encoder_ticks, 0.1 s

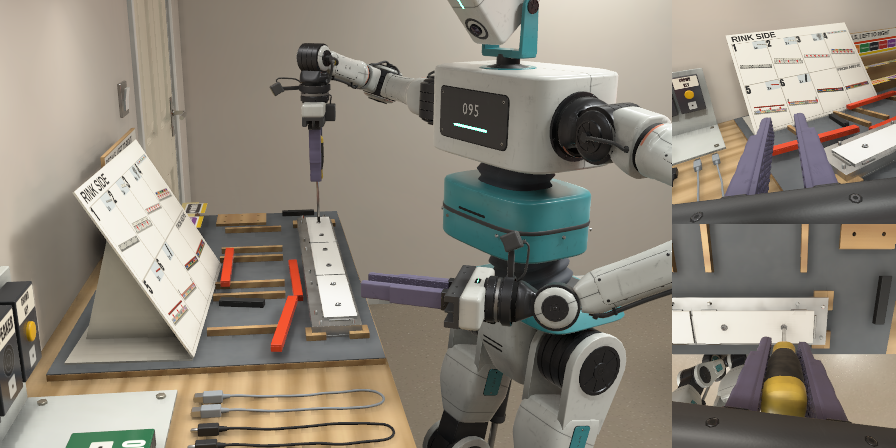R joints 92 100 -72 131 -77 105 63, 267 -410 152, 0 0 -100, -50 -87 0, 29. L joints -1 83 -34 119 -134 -27 16, 465 213 130, 69 -72 0, -72 -69 0, 24. Torso joints 399. Base. Camera 972 1128 531, -42 -86 -28, -90 44 -1
3096,3182,1227,3538,1174,3248,2761,29,2035,2987,1656,3407,518,1740,2235,24,399,0,0,2048

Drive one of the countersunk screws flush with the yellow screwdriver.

3086,3184,1233,3543,1171,3242,2456,19,2035,2986,1656,3407,517,1741,2235,24,398,0,0,2048
